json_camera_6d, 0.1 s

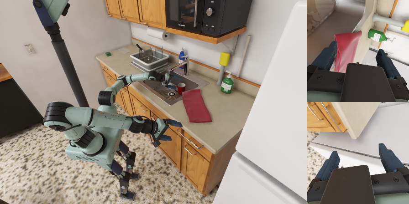R 109 156 805, 84 24 48, 47 -77 -43, 94. L 203 -164 1328, 93 25 27, 36 -74 -57, 94. Camera 1706, -10 -77 -63
{"right": {"position": [0.109, 0.156, 0.805], "rotation": [-0.270, -0.587, 0.764, 0.470, -0.772, -0.428], "gripper": 0.094}, "left": {"position": [0.203, -0.164, 1.328], "rotation": [-0.056, -0.625, 0.779, 0.364, -0.739, -0.567], "gripper": 0.094}}

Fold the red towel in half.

{"right": {"position": [0.109, 0.156, 0.805], "rotation": [-0.270, -0.586, 0.764, 0.469, -0.773, -0.427], "gripper": 0.094}, "left": {"position": [0.227, -0.147, 1.354], "rotation": [-0.029, -0.627, 0.778, 0.364, -0.732, -0.576], "gripper": 0.094}}
